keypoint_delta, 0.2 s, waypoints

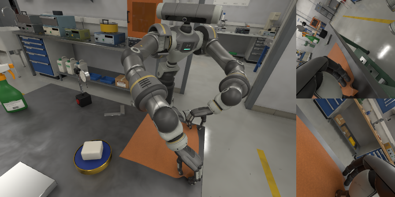R 150 440 248, -7 97 -22, 93 -2 -36, 23, tips 12 23 104, 17 67 106, 4 51 105, -11 51 102, -23 54 92. L 235 440 475, -13 96 -23, 93 4 -36, 26, tips 10 -14 105, 17 -54 105, 3 -52 105, -10 -51 102, -23 -53 92. Camera 453, 3 53 84, 100 -6 0

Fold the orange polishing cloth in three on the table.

R495507500504499500490501505t500503501i500495500m500495500r500495500l500495500 L495506500492500504511500497t502492500i500502501m500505500r500505500l500505500
